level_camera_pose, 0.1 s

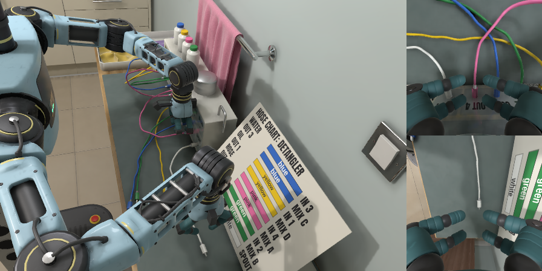R 65 679 385, 0 100 0, 94 0 34, 24, tips 19 -20 109, 19 20 109, -19 20 109, -19 -20 109. L -4 728 774, 0 100 0, -28 0 96, 23, tips 19 20 109, 19 -20 109, -19 -20 109, -19 20 109. Base. Camera 1590, 7 69 72, 99 -10 0
R516670346500600500594500534024t500500500i500500500m500500500r500500500 L499682443500600500472500596023t500500500i500500500m500500500r500500500 B500500500

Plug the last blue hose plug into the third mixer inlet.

Ri500501499r500499499 L497678441500600500479500598024
